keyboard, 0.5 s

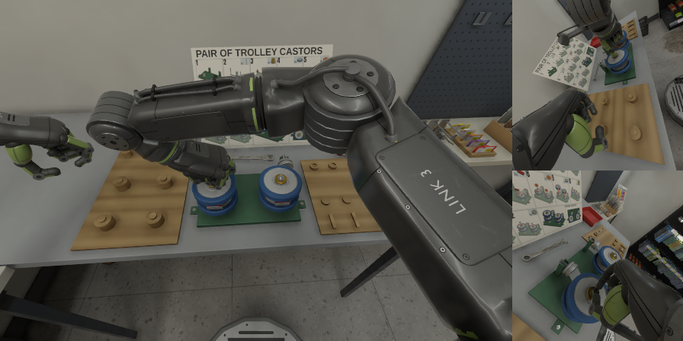R -92 375 303, -1 100 5, 97 -1 24, 3, tips 18 33 107, 18 58 108, 7 45 63, -10 43 56, -22 42 51. L -366 322 288, 0 100 1, -83 1 -56, 13, tips 18 -27 106, 17 -67 107, 6 -44 75, -10 -40 66, -22 -39 59. Base. Head 0 48. Camera 489, 0 75 67, 100 0 0

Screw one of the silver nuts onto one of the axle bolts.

R> z8 thumb 0 -3 0 index -1 6 0 middle 0 0 7 ring 0 -3 7 little 0 -2 4
